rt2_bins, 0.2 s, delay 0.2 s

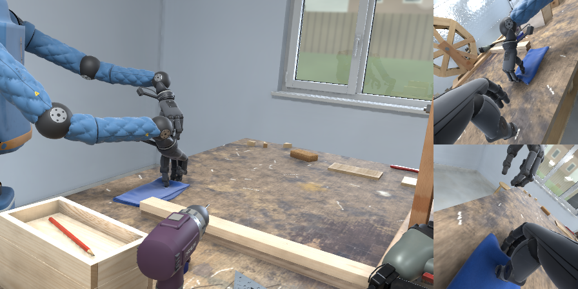R 600 -116 19, 0 0 -100, 65 76 0, 29, tips 17 21 123, 25 68 124, 6 65 125, -13 40 67. L 615 81 125, 0 -1 -100, -36 93 -1, 42, tips 17 -17 123, 26 -76 125, 6 -76 125, -13 -41 67. Camera 386 -1413 453, 26 94 -22, 97 -25 7

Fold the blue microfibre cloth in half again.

0 127 126 128 128 128 128 185 128 128 128 128 126 128 128 126 128 128 128 128 128 128 128 128 128 128 142 128 128 128 128 128 128 128 128 128 128 128 128
